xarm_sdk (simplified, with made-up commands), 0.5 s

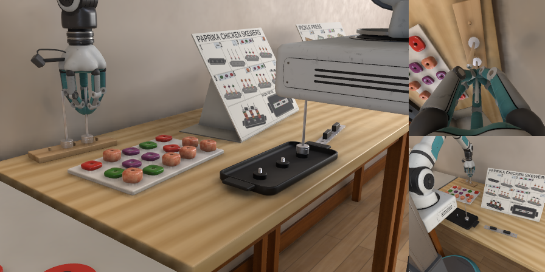R 692 182 99, 0 0 -100, 32 -95 0, 2, tips 0 -9 145, 7 -3 145, 5 7 145, -6 8 146, -9 -3 145. Base. Camera -168 785 334, 61 -74 -29, -77 -64 0
arm.set_servo_cartesian([692.1, 182.1, 99.4, -179.9, -0.1, 18.7])
arm.set_gripper_position(11)
arm.move_thumb(0.0, -8.6, 145.4)
arm.move_index(7.4, -3.3, 145.4)
arm.move_middle(5.3, 7.1, 145.2)
arm.move_ring(-5.6, 7.8, 145.8)
arm.move_little(-8.8, -2.8, 145.4)
base.move(0.0, 0.0, 0.0)

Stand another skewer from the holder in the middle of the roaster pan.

arm.set_servo_cartesian([692.8, 182.3, 110.2, -179.9, -0.1, 18.7])
arm.set_gripper_position(3)
arm.move_thumb(0.0, -5.5, 143.9)
arm.move_index(2.4, -1.2, 142.8)
arm.move_middle(2.2, 3.1, 143.5)
arm.move_ring(-1.6, 2.8, 143.0)
arm.move_little(-3.9, -0.9, 143.5)
base.move(0.0, 0.1, 0.0)
